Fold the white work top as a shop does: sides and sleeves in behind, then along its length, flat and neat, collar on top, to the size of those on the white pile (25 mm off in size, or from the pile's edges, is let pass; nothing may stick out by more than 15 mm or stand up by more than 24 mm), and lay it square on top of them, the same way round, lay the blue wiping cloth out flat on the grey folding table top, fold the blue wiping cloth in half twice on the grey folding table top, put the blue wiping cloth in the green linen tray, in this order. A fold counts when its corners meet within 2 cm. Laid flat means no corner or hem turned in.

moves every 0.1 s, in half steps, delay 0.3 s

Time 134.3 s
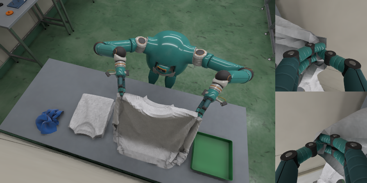C562 R477690344505535406498594535000t500497641i512505644m488508645e433710445 L575690314444535425479406472000t500501641i512500642m488493645e668705384

R519544560518500502500 L519546560515502490500
R518548555520500501500 L518548558515502487500t500485491i500507497m500520491
R517550554522500500500 L518552555515500487500i500507497
R517550554520498501500e496492527 L516550552517500489500m500520490
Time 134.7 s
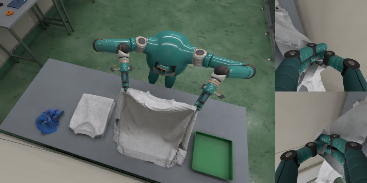C562 R481700358504546411497589546000t500497641i512505644m488508645e430710452 L580700328447546429473411463000t500499640i512503641m488492646e674705390

R513540544516498502500 L514540542513500491500t500485490i500508496m500521489
R508528530512500499500 L510528529510500493500
R506516516507500500500 L506516516
hold
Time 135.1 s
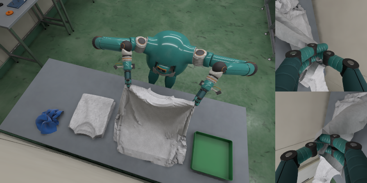C562 R485711370504558419496582558000t500497641i512505644m488508645e429709458 L583711339451558435466418453000t500498640i512504641m488492646e678705396

L500500500
hold
L500500500502502499500
hold
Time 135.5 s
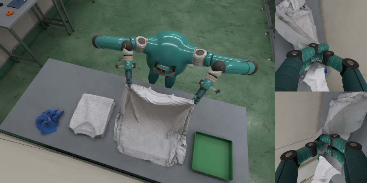C562 R485714373504561421496579561000t500497641i512505644m488508645e429708460 L584714342452561437464421451000t500498640i512506640m488492646e680705398

hold
hold
hold
Lt500486491
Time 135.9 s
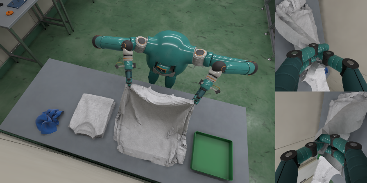C562 R485714373504561421496579561000t500497641i512505644m488508645e429708460 L584714342452562438463421451000t500498640i512506640m488492646e679705398

hold
Lm500522489
hold
hold
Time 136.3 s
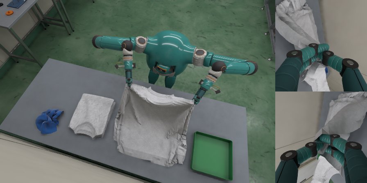C562 R485714373504561421496579561000t500497641i512505644m488508645e429708460 L584714342452562438463421451000t500497640i512506640m488492646e679705398

Lt500487492i500506497
hold
hold
Li500506497m500522489
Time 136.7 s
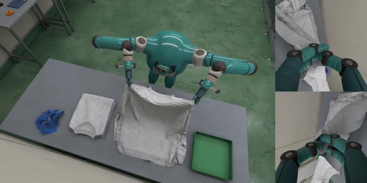C562 R485714373504561421496579561000t500497641i512505644m488508645e429708460 L584714342452562438463421451000t500495639i512507640m488493646e679705398

hold
hold
Lt500487492i500506497
Lm500522488
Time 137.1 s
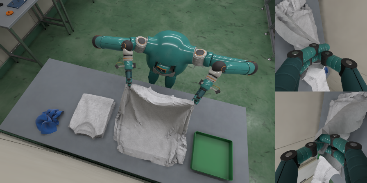C562 R485714373504561421496579561000t500497641i512505644m488508645e429708460 L584714342452562438463421451000t500495639i512507640m488493647e679705398

hold
Lt500489493i500507497m500522488
hold
Lt500488492i500509496m500522488
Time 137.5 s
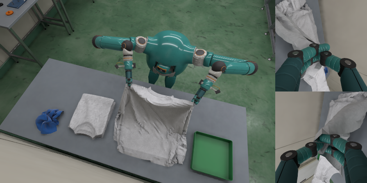C562 R485714373504561421496579561000t500497641i512505644m488508645e429708460 L584714342452562438463421451000t500493638i512508640m488494647e679705398

Lt500487492i500510495m500523488
hold
hold
Lt500488492i500510494
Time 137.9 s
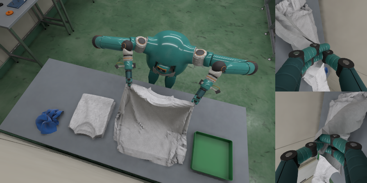C562 R485714373504561421496579561000t500497641i512505644m488508645e429708460 L584714342452562438463421451000t500492639i512508641m488496647e679705398

Lm500511494
hold
Lt500515507i500488505m500488505
hold
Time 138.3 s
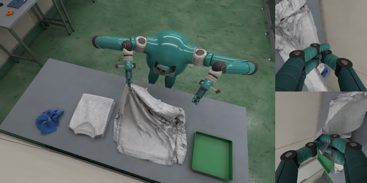C562 R485714373504561421496579561000t500497641i512505644m488508645e429708460 L584714342452562438463421451000t500490639i512508642m488508641e680705398

Lt500514506m500489504
hold
hold
hold
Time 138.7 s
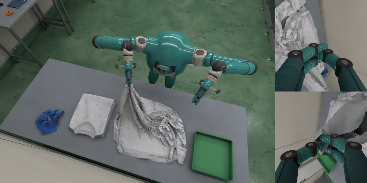C562 R485714373504561421496579561000t500497641i512505644m488508645e429708460 L584714342452562438463421451000t500492640i512505643m488505643e680705398

hold
hold
hold
hold
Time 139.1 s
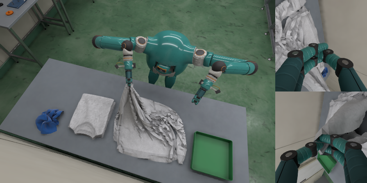C562 R485714373504561421496579561000t500497641i512505644m488508645e429708460 L584714342452562438463421451000t500493640i512505643m488505643e680705398

hold
hold
hold
hold
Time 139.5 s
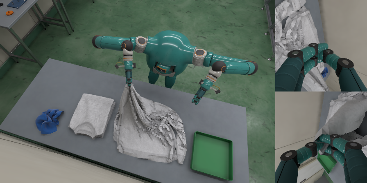C562 R485714373504561421496579561000t500497641i512505644m488508645e429708460 L584714342452562438463421451000t500493640i512505643m488505643e680705398

hold
hold
hold
hold
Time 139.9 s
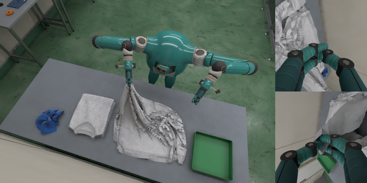C562 R485714373504561421496579561000t500497641i512505644m488508645e429708460 L584714342452562438463421451000t500493640i512505643m488505643e679705398

hold
hold
R499500498 L499500498 B499500500
R498500497 L497500495 B498500500
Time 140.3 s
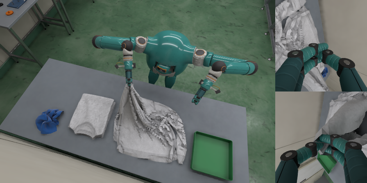C562 R485714373504561421496579561000t500497641i512505644m488508645e429708460 L584714342452562438463421451000t500493640i512505643m488505643e679705398

R498498494 L497500495 B497500500
R497498492 L497500492 B496501500
R496500491 L496500491 B494501500
R495500489 L497500488 B493501500
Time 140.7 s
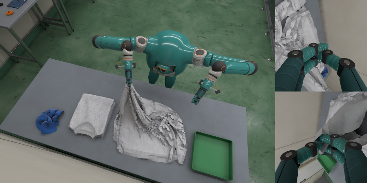C562 R485714372504561421496579561000t500497641i512505644m488508645e429708460 L584714342452562438463421451000t500493640i512505643m488505643e679705397

R494498487 L495500489 B493500500
R493498486 L493500486 B492500500
R493500483 L493500483 B491501500
R493500483 L495500482 B490501500
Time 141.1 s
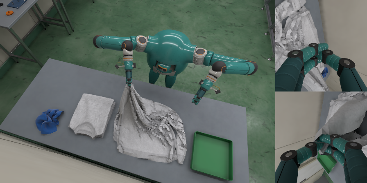C562 R486714372504561421496579561000t500497641i512505644m488508645e430709461 L584714342452562438463421451000t500493640i512505643m488505643e679705398

R495500482 L495500482 B490501500
R491500480 L491500480 B489501500
R489500476 L489498476 B488501500
R489498476 L489500476 B487501500
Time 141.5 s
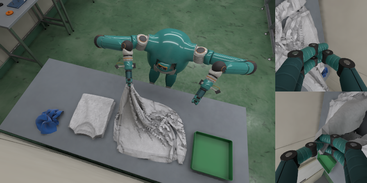C562 R486714372504561421496579561000t500497641i512505644m488508645e432710462 L585714342452562438463421450000t500493640i512505643m488505643e679705399

R492498477 L490498475e487496487 B486501501
R490498475 L490500475 B485501501
R489500473 L489498473 B485501500
R488500472 L488502472 B485501500
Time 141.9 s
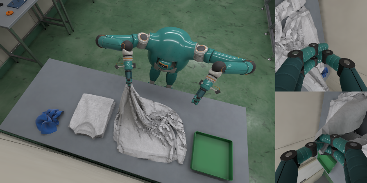C562 R485714372504561421496579561000t500497641i512505644m488508645e434711464 L584714342452562438463421450000t500493640i512505643m488505643e678706400

R487498470 L487500470 B484501500
R487498470 L489500469 B484501500
R488498472500500500500 L488500472 B484502500
R487500470 L487500470 B483502500
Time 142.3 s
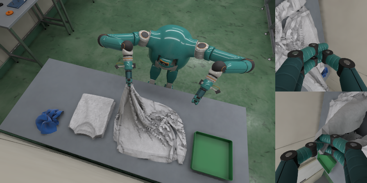C562 R485714372504561421496579561000t500497642i512505644m488508645e437712466 L584714342452562438463421450000t500493640i512505643m488505643e677706403

R488500467 L488500467 B483501500
R487498470 L488498467 B483501500
R486498468 L486498468 B483501500
R488500467 L486500468 B482502500
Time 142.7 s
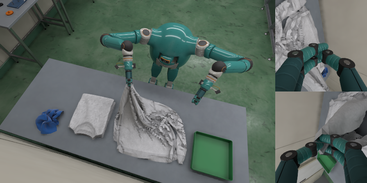C562 R485714372504562421496579562000t500497642i512505644m488508645e441713469 L584714342452562438463421450000t500493640i512505643m488505643e676707406

R489500469 L488500467 B482502500
R489498469e508498483 L489500469 B483501500
R489498469 L489500469 B483501500
R486500468 L486500468e478496488 B483501501
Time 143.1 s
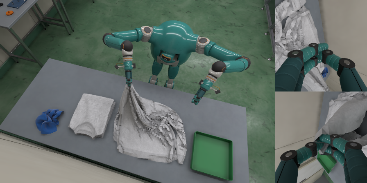C562 R486714372504562421496579562000t500497642i512505644m488508645e446714471 L584714342452562438463421450000t500493640i512505643m488505643e674708409

R487500470e509500482 L487500470 B484501501
R488500472 L490498471 B484501500
R487496470 L487496470 B484502500
R488502472 L488504472 B484502500
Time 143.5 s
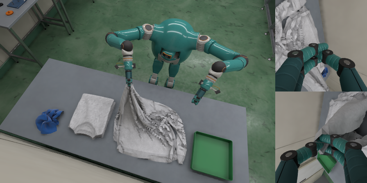C562 R486714372504562421496579562000t500497642i512505644m488508645e450714474 L584714342452562438463422450000t500493640i512505643m488505643e672708413

R491498472 L491500472 B485501500
R490498475 L489500473 B486501500
R489500476 L488500475 B487501500
R489500476 L490500475 B487501500
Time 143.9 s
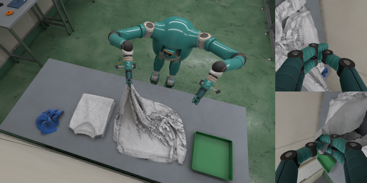C562 R486714372504562421496579562000t500497642i512505644m488508645e455714477 L585714342452562438463421450000t500493640i512505643m488505643e669708417

R492500477 L492500477 B487501500
R491500480 L491500480 B488501500
R492500481 L492500481 B489501500
R492500481 L492500481 B490501500
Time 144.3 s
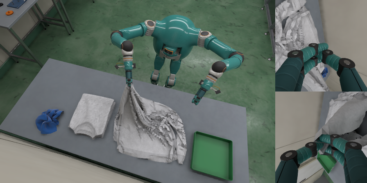C562 R486714372504562421496579562000t500497642i512505644m488508645e460714478 L585714342452562438463421450000t500493640i512505643m488505643e667708420

R493498483 L493500483 B491501500
R494498484 L494498484 B492500500
R495498486 L495500486 B493500500
R493500490 L493500490 B494501500
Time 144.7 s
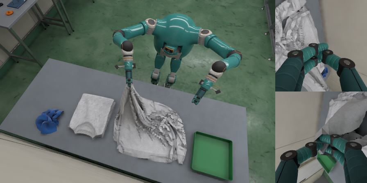C562 R486714372504562421496579561000t500497642i512505644m488508645e464714480 L585714342452562438463421450000t500493640i512505643m488505643e665708423

R496500491 L496500491 B495501500
R499500491 L499500491 B496500500
R498500494 L498502494 B497500500
R496500498 L496500498 B498500500
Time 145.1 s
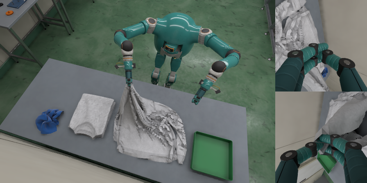C562 R485714372504562421496579561000t500497642i512505644m488508645e467714481 L584714342452562438463421451000t500493640i512505643m488505643e663709424

L499500498
hold
hold
hold
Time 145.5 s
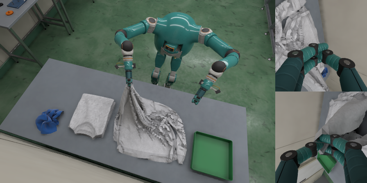C562 R486714372504562421496579561000t500497642i512505644m488508645e468714481 L584714342452562437463421451000t500493640i512505643m488505643e662709425

L500500500
hold
hold
hold
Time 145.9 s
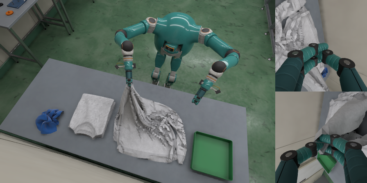C562 R486714372504561421496579561000t500497642i512505644m488508645e468714481 L585714342452562437463421451000t500493640i512505643m488505643e662709425

hold
hold
hold
hold
hold
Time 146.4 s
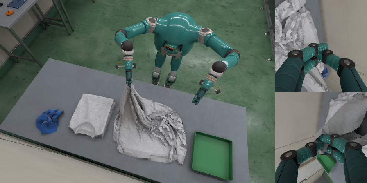C562 R486714372504561421496579561000t500497642i512505644m488508645e468714481 L585714342452562437463421451000t500493640i512505643m488505643e662709425

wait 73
L490514509505498497500
L477532520511496495500
L462552533519492492500t500517506i500486504m500486504
L455566540524490489500t500512505i500490504m500490504
L448570545525490488500t500519505i500482504m500482504
L448570545525490488500t500514506i500489505m500489504
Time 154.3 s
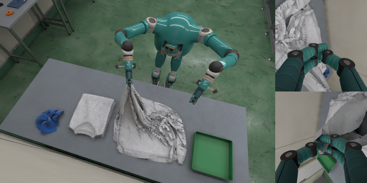C562 R486714372504561421496579561000t500497642i512505644m488508645e468714481 L582718345455566440463425445000t500493640i512505643m488505643e661709425

L448570545528490488500t500519506i500481505m500481504
L448572545528490488500t500514507i500487506m500488505
L448572545525490488500t500521507i500481505m500480505
L450572544525490488500t500516507i500486506m500487506
